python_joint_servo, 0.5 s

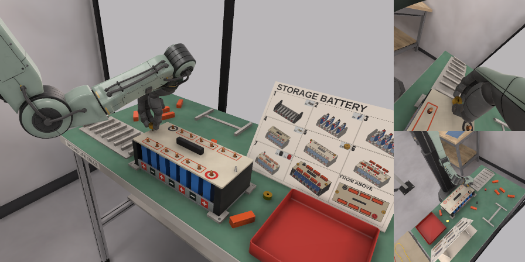R joints 15 13 96 39 -113 -88, 512 5 995, 0 0 -100, 3 100 0, 14, tips 19 39 148, 31 72 150, 8 72 149, -14 51 68. Torso joints 821. Base. Camera 70 -658 1414, 61 62 -49, 72 -69 2
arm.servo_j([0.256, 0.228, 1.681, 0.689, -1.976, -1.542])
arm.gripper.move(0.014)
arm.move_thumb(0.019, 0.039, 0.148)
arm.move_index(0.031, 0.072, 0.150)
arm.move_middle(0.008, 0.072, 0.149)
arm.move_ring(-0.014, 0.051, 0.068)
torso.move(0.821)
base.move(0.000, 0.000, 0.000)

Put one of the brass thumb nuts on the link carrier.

arm.servo_j([0.274, 0.137, 1.781, 0.667, -1.823, -1.329])
arm.gripper.move(0.000)
arm.move_thumb(0.022, 0.060, 0.141)
arm.move_index(0.029, 0.062, 0.147)
arm.move_middle(0.008, 0.063, 0.146)
